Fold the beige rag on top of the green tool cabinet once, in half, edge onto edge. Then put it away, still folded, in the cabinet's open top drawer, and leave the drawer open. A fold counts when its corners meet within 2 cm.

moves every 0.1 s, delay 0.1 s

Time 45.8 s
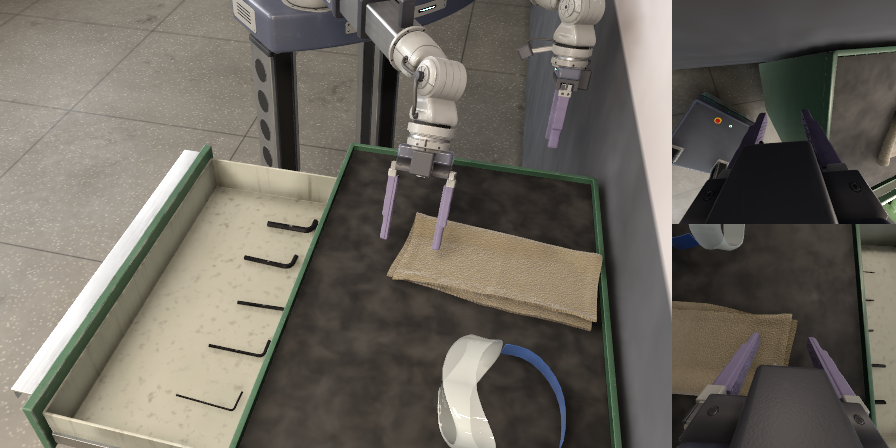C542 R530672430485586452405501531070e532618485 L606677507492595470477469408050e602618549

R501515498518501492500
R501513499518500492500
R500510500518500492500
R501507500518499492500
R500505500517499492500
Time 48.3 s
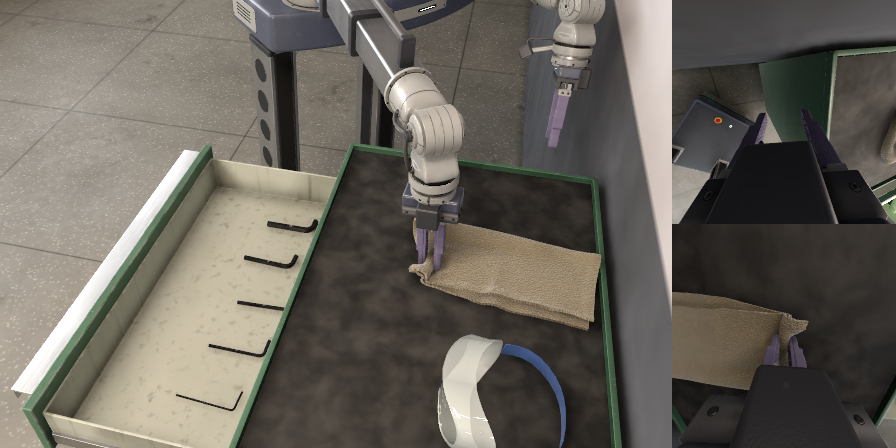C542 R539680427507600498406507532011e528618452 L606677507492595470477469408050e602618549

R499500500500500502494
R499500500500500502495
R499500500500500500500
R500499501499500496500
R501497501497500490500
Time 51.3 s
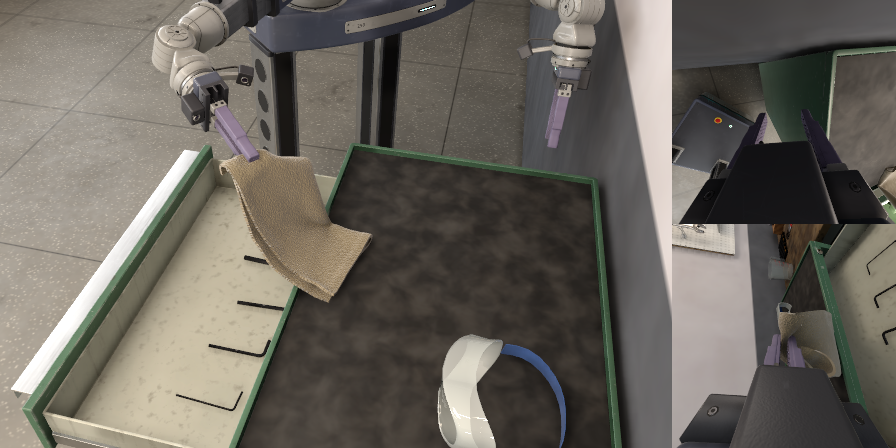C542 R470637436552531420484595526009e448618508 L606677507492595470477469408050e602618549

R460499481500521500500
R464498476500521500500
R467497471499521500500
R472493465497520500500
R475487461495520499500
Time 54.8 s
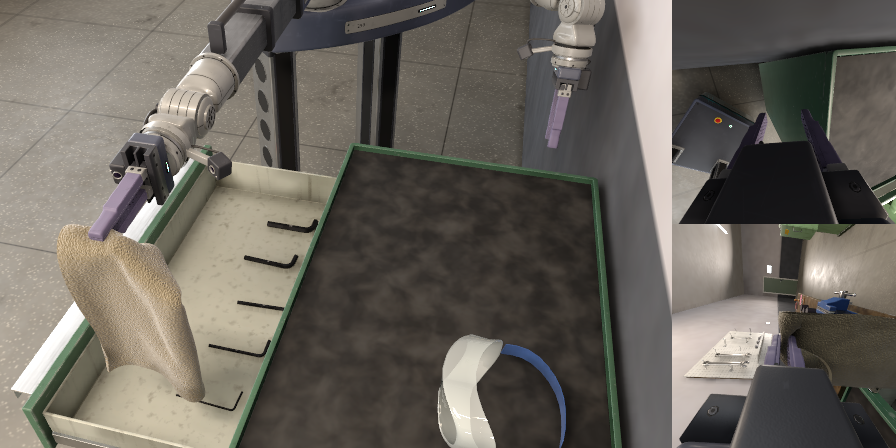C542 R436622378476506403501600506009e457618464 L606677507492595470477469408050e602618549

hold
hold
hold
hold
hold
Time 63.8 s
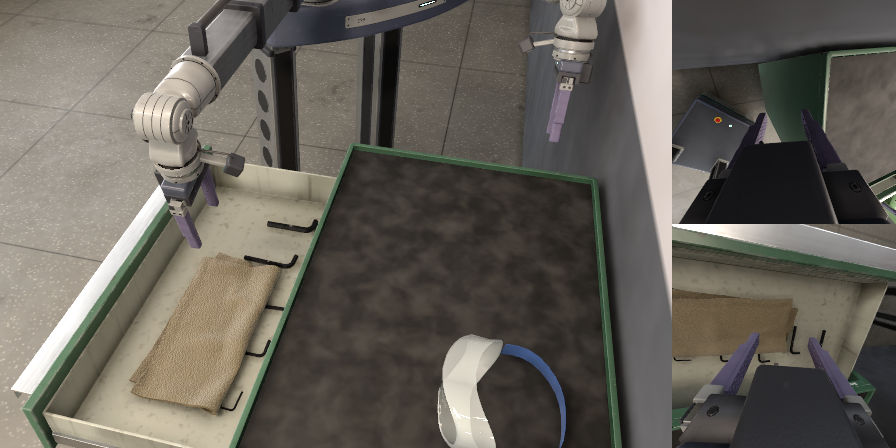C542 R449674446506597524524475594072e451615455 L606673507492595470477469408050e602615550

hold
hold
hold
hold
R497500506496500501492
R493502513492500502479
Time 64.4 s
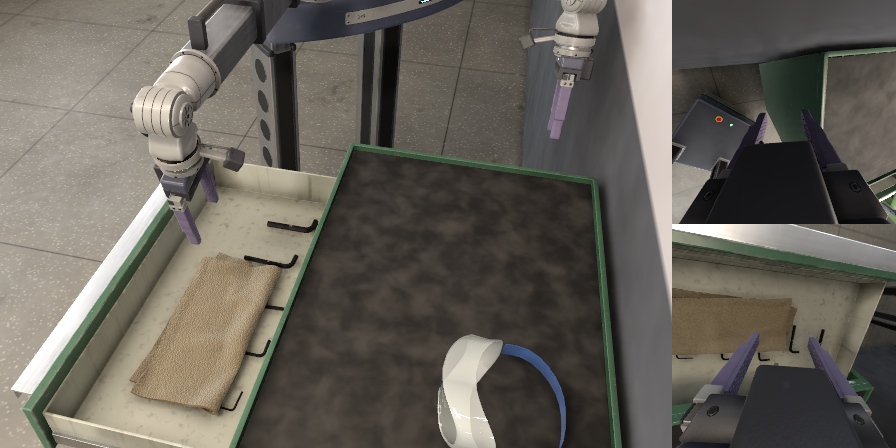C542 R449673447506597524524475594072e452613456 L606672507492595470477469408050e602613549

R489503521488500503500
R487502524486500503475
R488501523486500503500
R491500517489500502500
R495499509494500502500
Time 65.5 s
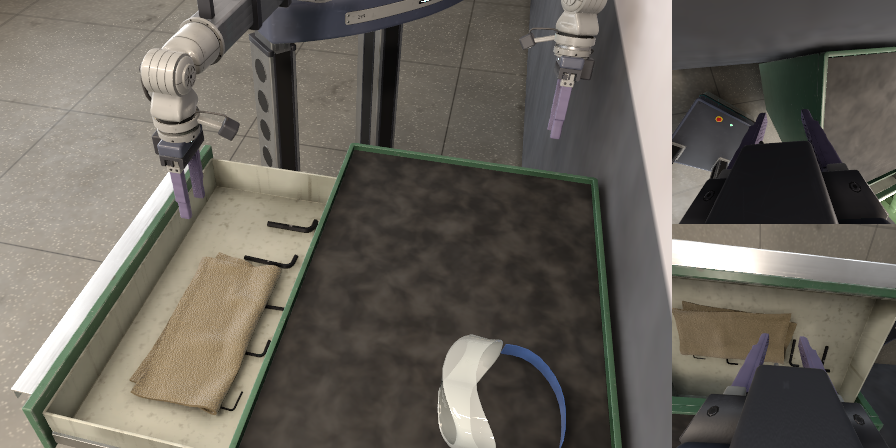C542 R442675458500600500524500597044e450613482 L606672507492595470477469408050e602613549

R501512501e499514500 L501513501e500514500
R500520501e499520500 L501520501e500520499
R500526501e499523500 L501527501e499523498
R500530500e499525500 L500530500e499525496
R501530500e500524500 L500530500e499524497
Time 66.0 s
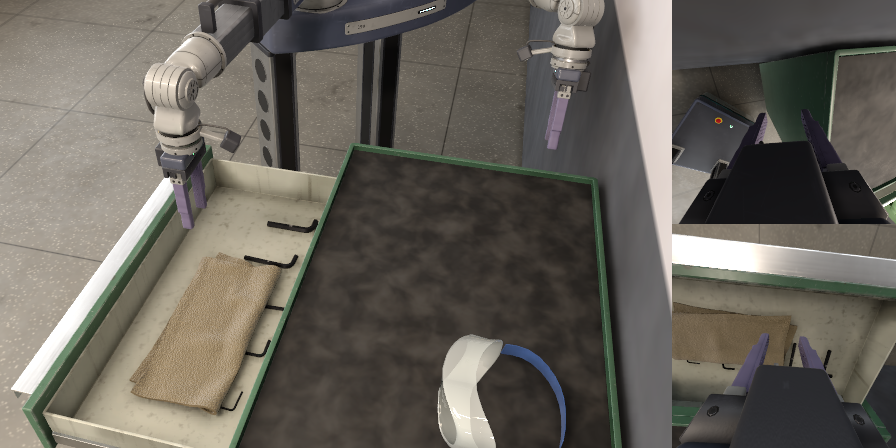C542 R442683458500600500524500597044e450620482 L606679507493595470477469407050e602620549

R501529500e500524500 L501529500e500524498
R501529501e500524500 L501529501e500524499
R500529501e499524500 L501529501e500524500
R500530501e499524500 L500529501e499524500
R500529500e499524500 L500528501e500524500
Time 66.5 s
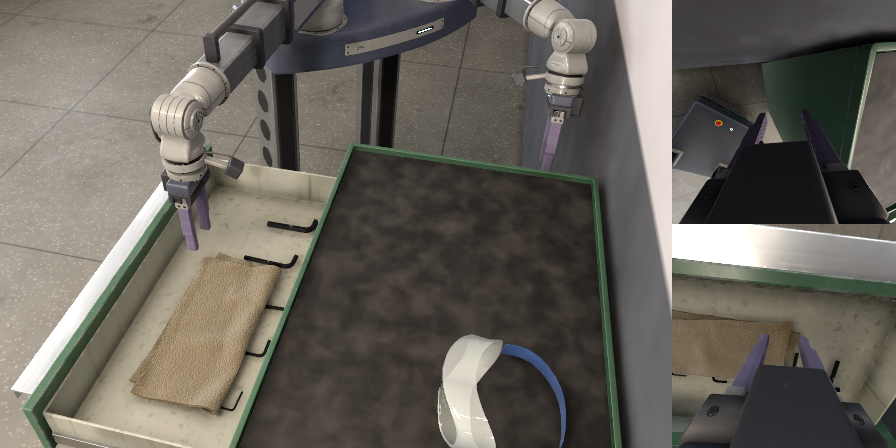C542 R442695458500600500524500597044e450632482 L606692507493596472477471407050e602632548

R501528500e500524500 L500527500e500524500
R501525500e500524500 L501524500e500524502
R501518501e500519500 L501517500e501519502
L501508501
hold
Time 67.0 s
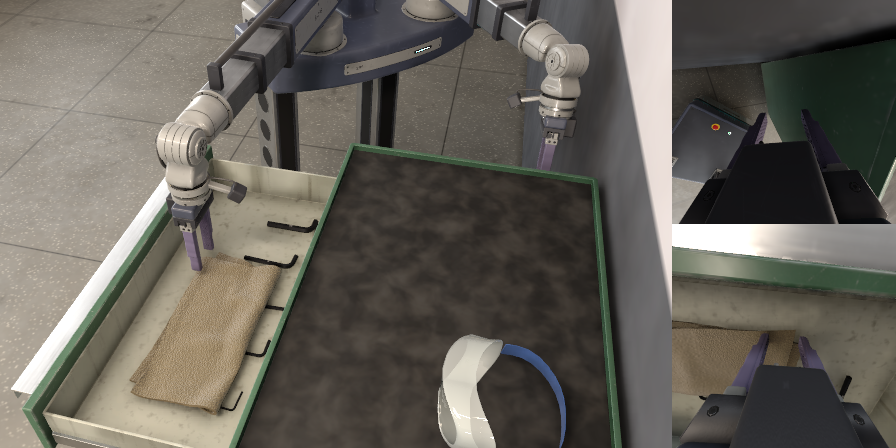C542 R442707458500600500524500597044e450644482 L606704507492595470477469408050e602644549

hold
hold
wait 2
R500500500
L500501500
R500501500 L500502500
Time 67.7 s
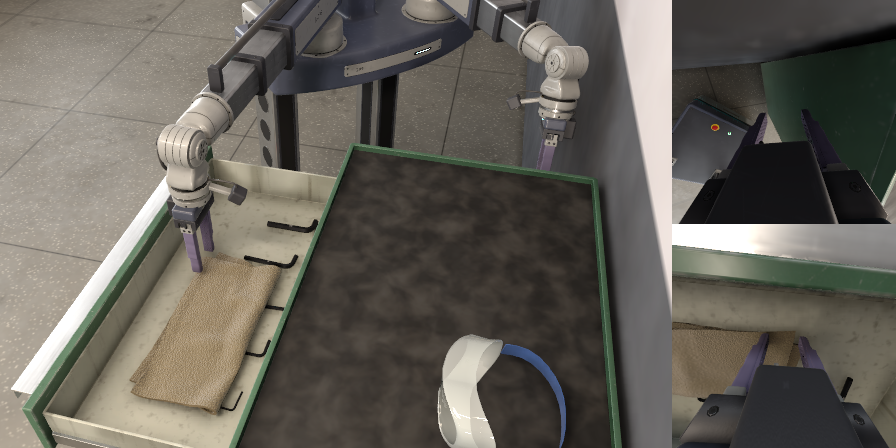C542 R442708458500600500524500597044e450645482 L606704507492595470477469408050e602645549

R501502501 L500502501
R501503501 L501503501
R501503501 L501503501
R500503500 L501504500
R500503500 L500504500
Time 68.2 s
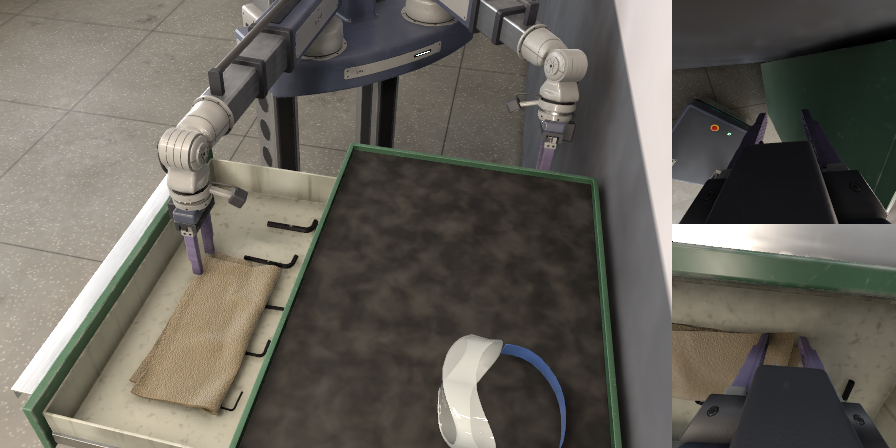C542 R442709458500600500524500597044e450646482 L606706507492595470477469408050e602646549

R500504500 L500504500
R501504501 L500505501
R501504501 L501505501
R500498500e500499500 L500499500e500499500
R500498500
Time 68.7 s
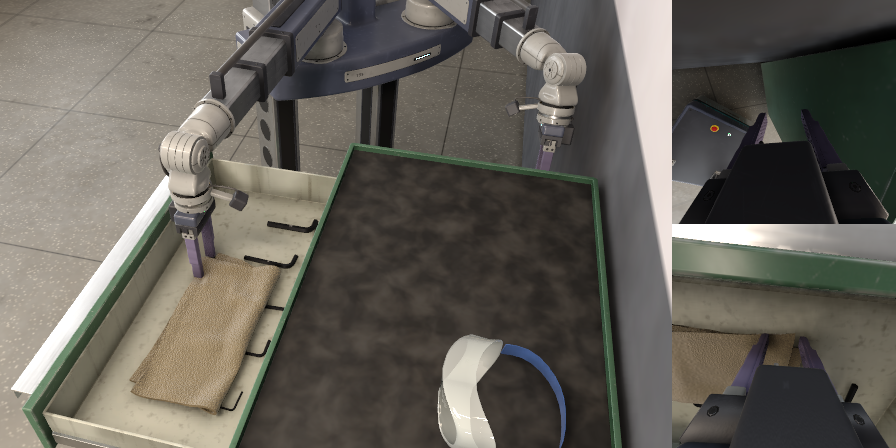C542 R442711458500600498524502597044e450649482 L606708507492595470477469408050e602649549

hold
hold
hold
R500499499500500500497
R500499497
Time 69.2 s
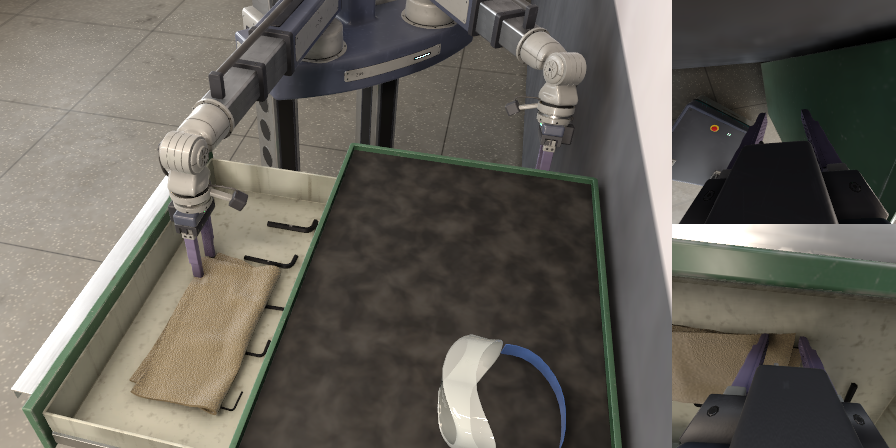C542 R442711458500600499524501597044e450648482 L606708507492595470477469408050e602648549

R499499495
R499499494
R499499494500500500497
R499499494
R499499494500500500497
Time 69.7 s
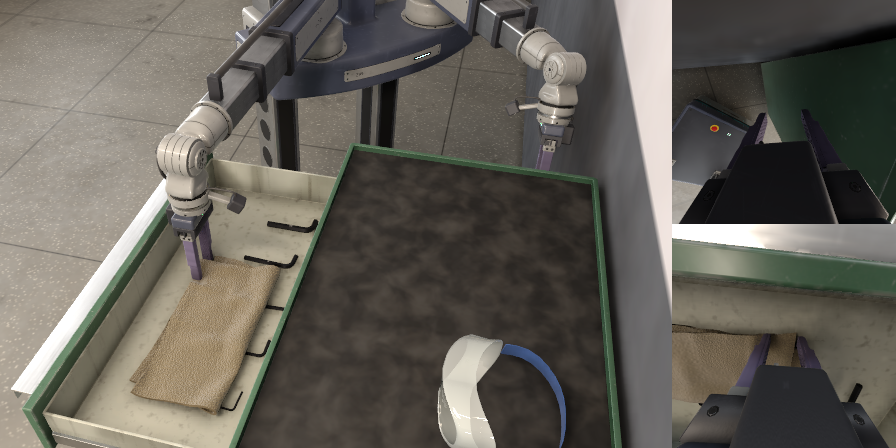C542 R441711455500600498524502597039e450648480 L606708507492595470477469408050e602648549

R499499494
R499499495501500500497
hold
R500499498500500500497
R500499499499500501500
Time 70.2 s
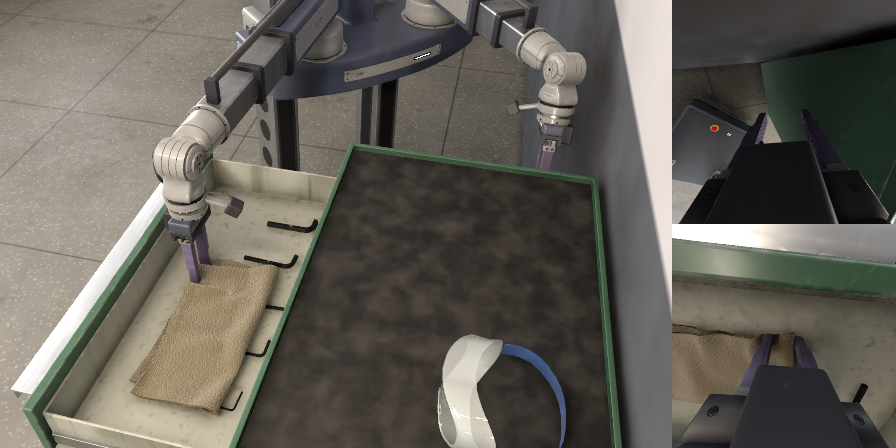C542 R441711453500600499524501597030e449648478 L606708507492595470477469408050e602648549

R500498499493500502497
R500497500487500504500
R501494500482500505497
R502490499481500505500
R503487498480500505497
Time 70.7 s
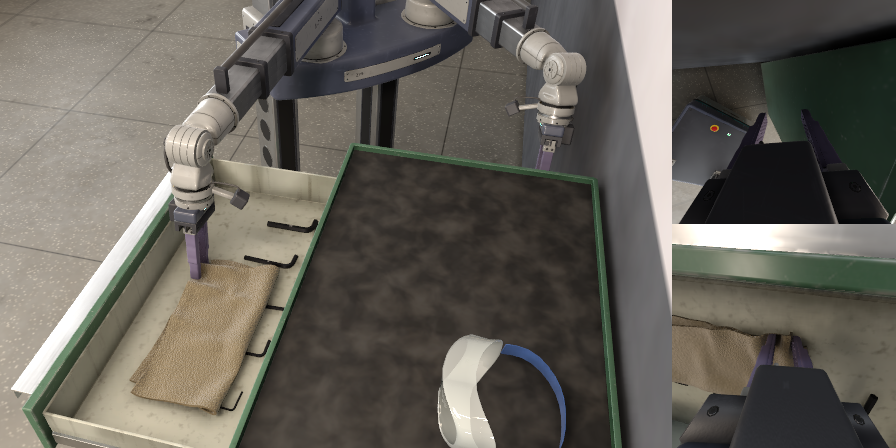C542 R441710452495598480524521595024e452648487 L606708507492595470477469408050e602648549

R504485497480500505500
R506482495480500505497
R507479493481500505500
R509476491481500505497
R510473490481500504500
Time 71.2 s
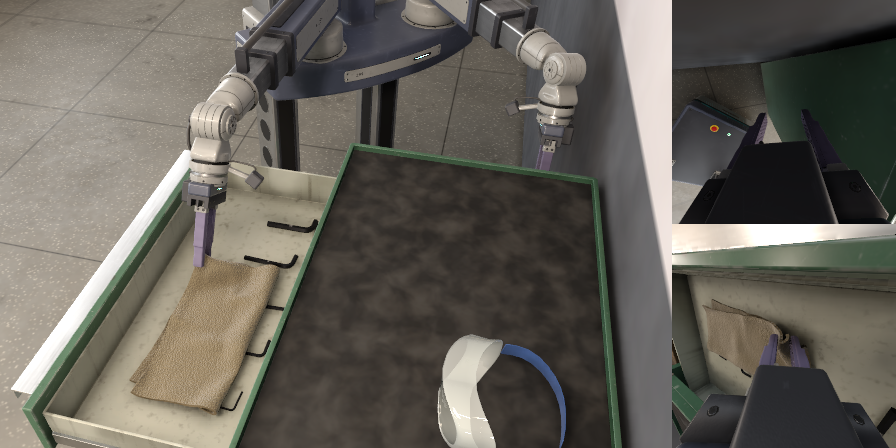C542 R443702450487585449521553582015e459648504 L606708507492595470477469408050e602648549

R512472491481500504497
R512472492482500504500
R512473494484500504497
R511476497487500504500
R509483504491500502497
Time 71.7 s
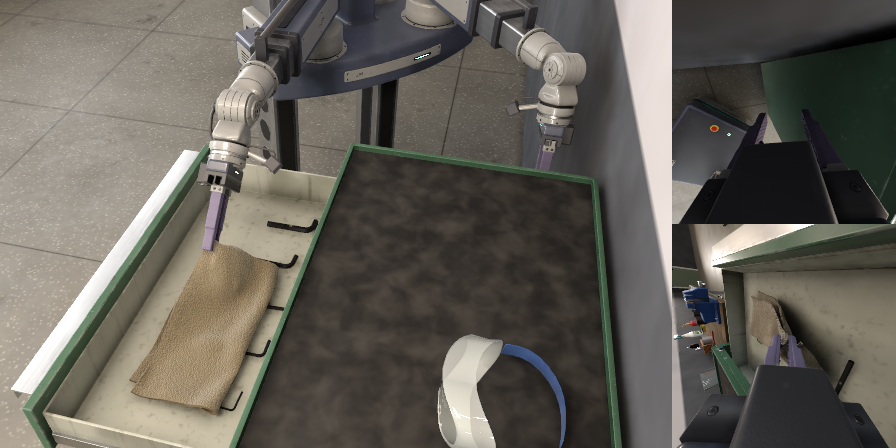C542 R449689446481565426516576563009e467648515 L606708507492595470477469408050e602648549

R507492509496500501500
R503504512503500499500
R499514513509500498500
R496521513514500496500
R495524512516500496500
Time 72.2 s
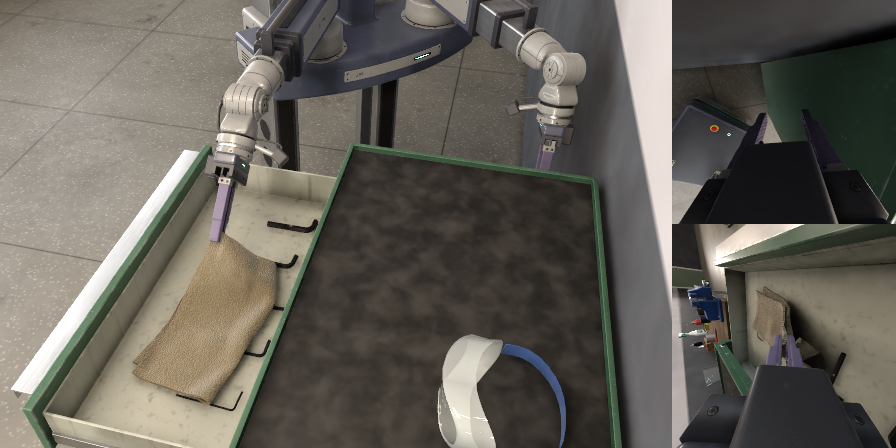C542 R451690451482566427516575564006e469648520 L606708507492595470477469408050e602648549

R495525511518500496500
R495525511519500495500
R496523510519500495500
R497521508519500495500
R497518506519500496500
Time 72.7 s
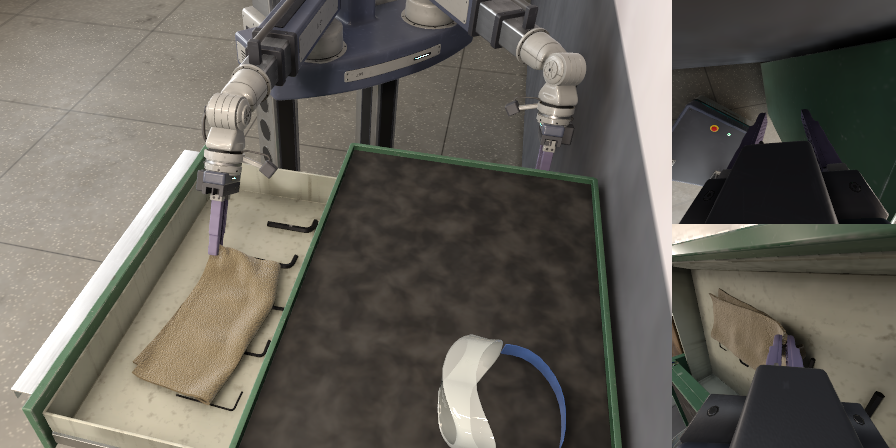C542 R448702456488586451521551583005e464648512 L606708507492595470477469408050e602648549

R498515505519500496500
R498512504518500496500
R499509502516500496500
R499504501510500497500
hold
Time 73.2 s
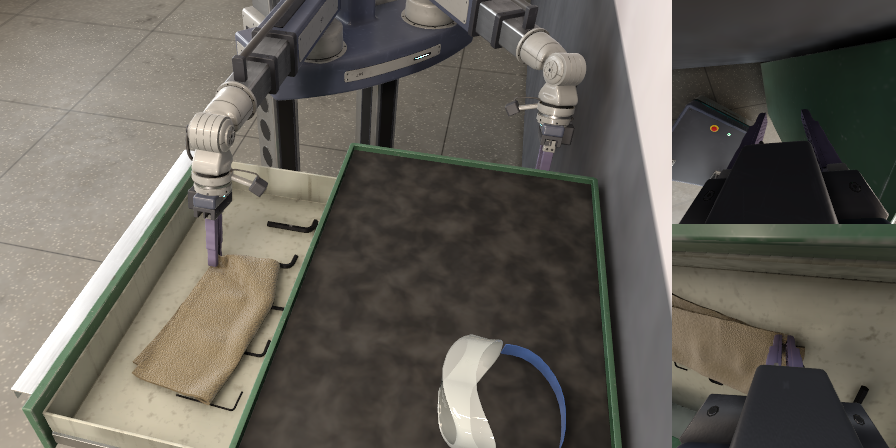C542 R447709457494597478524523594005e458648497 L606708507492595470477469408050e602648549

R501499502501500500500
R501498501
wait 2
R500498500500500500515
R500498501500500500534
R501498502499500500500
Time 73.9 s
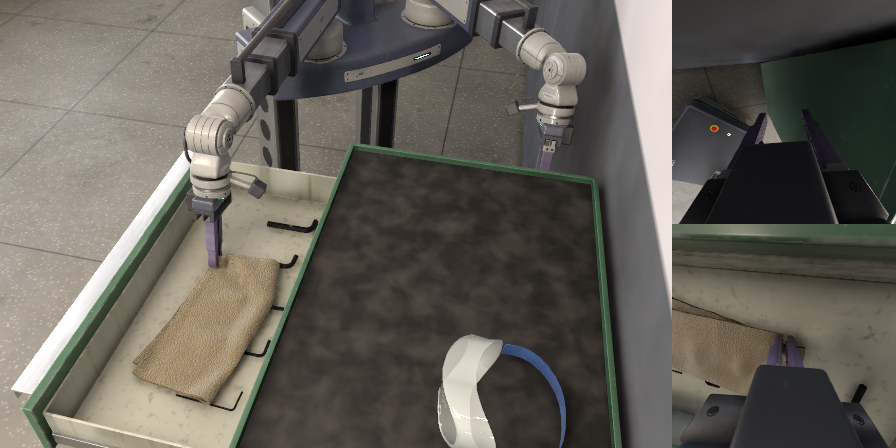C542 R447710458495598479524521595005e458648495 L606708507492595470477469408050e602648549

R501497503497500501500
R501495504494500502500
R501493504491500502500
R501489503487500503500
R501484502483500504500
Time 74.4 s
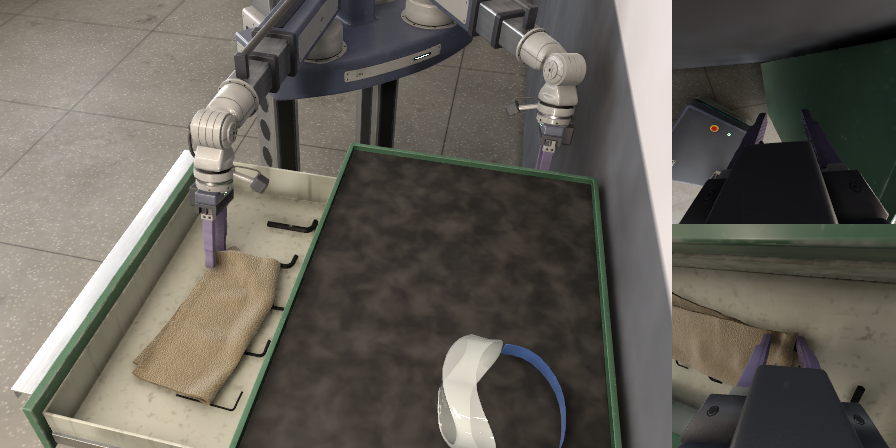C542 R447708459493596472523529593039e459648500 L606708507492595470477469408050e602648549

R501480501481500505500
R500478499481500506500
R497480490486502509500
R494484480492505512500
R489491466499506512500 L501499500
